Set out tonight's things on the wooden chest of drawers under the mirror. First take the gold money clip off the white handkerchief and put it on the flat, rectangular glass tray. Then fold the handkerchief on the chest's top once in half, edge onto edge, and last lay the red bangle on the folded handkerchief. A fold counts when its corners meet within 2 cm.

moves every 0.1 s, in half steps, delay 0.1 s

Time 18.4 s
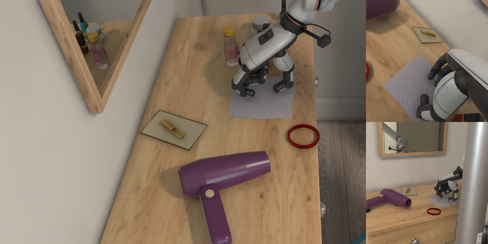C545 R519695455500600499400500494026t523533655i524600656m509562605r486557594l469556585e608581392

hold
hold
R500502500
R500506500
R502506499
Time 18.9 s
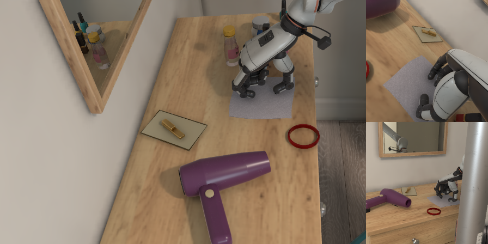C545 R519695455500600500400500494026t523533655i524600656m509562605r486557594l469556585e608581392

R502506499
R502506499
R502506499
Ri499500501
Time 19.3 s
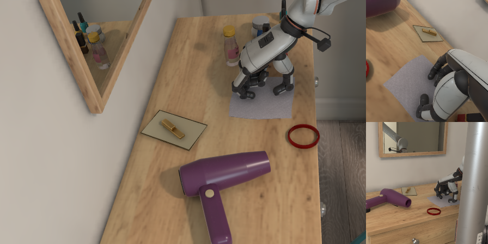C545 R519696455500600499400500494026t523533655i524600656m509562605r486557594l469556585e608581392

R502506499t501506500i500498501
Rt501508500i500496501
Rt501506500
R503506500502500499500i500496501
Ri500496501
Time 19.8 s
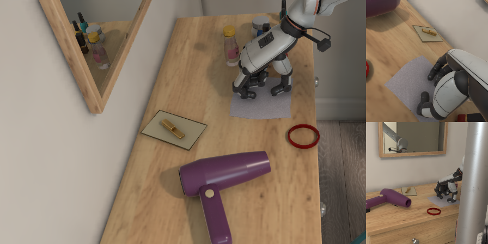C545 R519697455500600499400500494018t524539654i524596656m509562605r486557594l469556585e608581392

Rt500501500i500496501
Rt500502500i500496501
Rt500503500i500496501
Ri500496501
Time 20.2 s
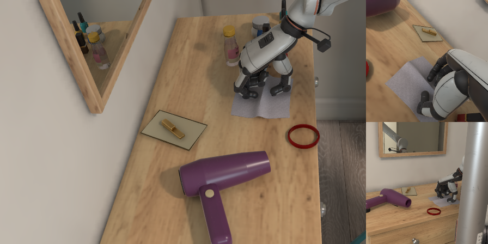C545 R519697455500600500400500494014t524541654i525591655m509562605r486557594l469556585e608581392

Rt500503500i500496501
Rt500503500i500496501
Rt500503500i500497501
R502506499t500503500i500497501
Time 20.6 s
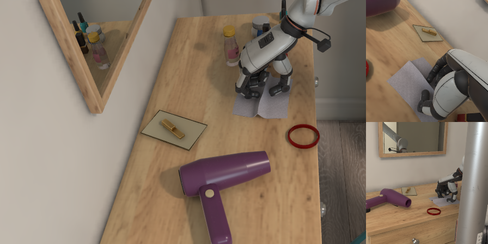C545 R519697455500600500400500494008t524544654i525586655m509562605r486557594l469556585e608581392

Rt500503500i500497501
Rt500504500i500497501
R503506498i500497501
Rt500504501i500497502
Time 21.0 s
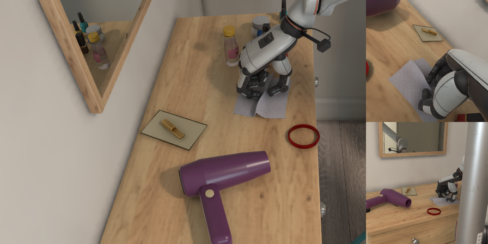C545 R519697455500600500400500494002t524548654i526582655m509562605r486557594l469556585e608581392

Ri500497502
Rt500504500i500497501
Rt500504500i500496501
Rt500504500
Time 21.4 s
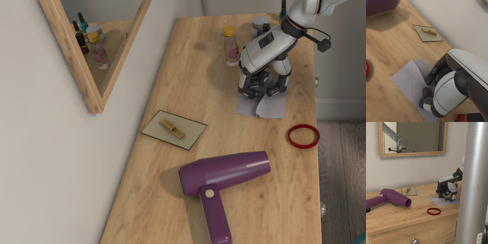C545 R519697455500600500400500494000t524552654i526578656m509562605r486557594l469556585e608581392

R502506499t500504500i499501501
Rt501500500i500500501
Rt501503498i501497499m500500499r500500498l501500499
R502506499t501506497i501493498m500500495r500500496l501501496
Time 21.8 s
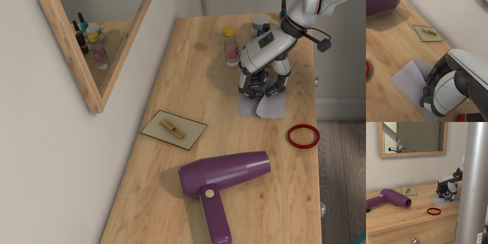C545 R519697455500600500400500494000t524554654i526577656m509562605r486557594l469556585e608581392

Rt501509496i501492496r500500496
Rm500500495r500500496l501501496
Rm500500496r500500496l501501497
Rm500500496r500500496l501501497
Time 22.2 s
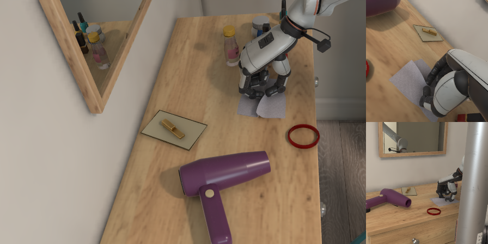C545 R519697455500600500400500494000t524555654i527575655m509562599r486557589l470557580e608581392

Rm500500496r500501496l500501497
Rm500500496r500501496l500501497
Rm500500496r500501496l500501497
Rm500500496r499501496l500501497
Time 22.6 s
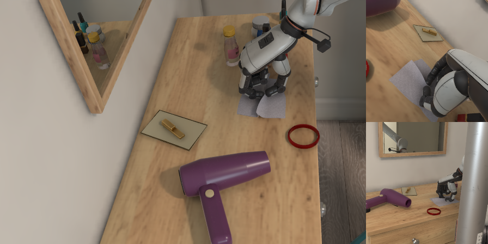C545 R519697455500600500400500494000t524555654i527575655m510562593r486558584l470558576e608581392

R502502499m500501497r499501497l500501497
R504490499500502500500m500502498r499502498
R506476498500504500500l500500499
R509464498500506500500r500502499
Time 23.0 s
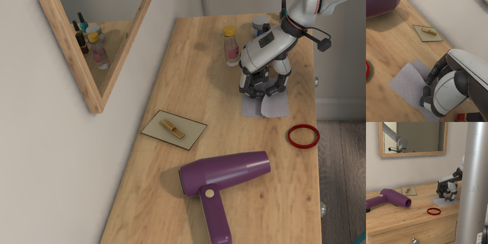C545 R519695455500600500400500495000t524555654i527575655m510564590r486560580l469559572e608581392

R509460498500508500500
R506458498500510500500
R502460499500510500500
R490466500500512500500
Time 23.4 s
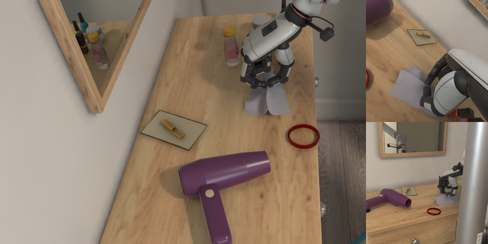C545 R521687455500600500400500502000t524555654i527575656m510564589r486561579l469559572e612580387

R478478504500514500500
R469494506500514500500
R465508507500512500500
R466516509500510500500
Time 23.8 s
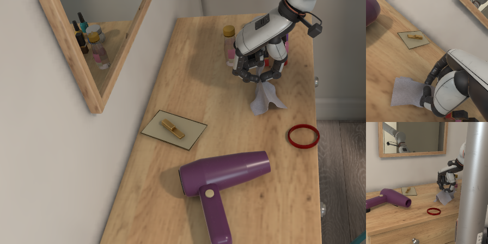C545 R516684456500600499401500512000t524555654i527576656m510564589r486561579l469559572e613580385

R468522508502508499500
R469526506501508502500
R471526505501506502500
R472526507501506502500
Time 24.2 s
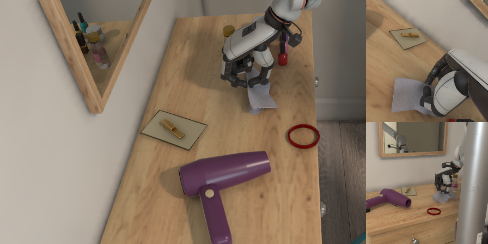C545 R508689458501600499402501519000t524555654i527576656m510564589r486561579l469559572e608581389

R469524506
R474518505502504503500
R480514503
R488508501
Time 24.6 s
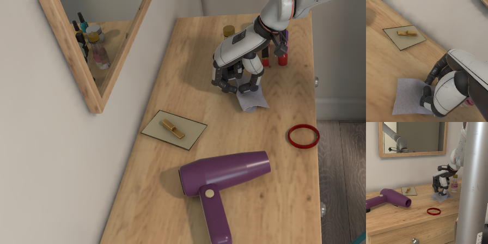C545 R502694459500600500402501522000t524555654i526576656m510564589r486561579l469559572e603583393

hold
hold
hold
hold
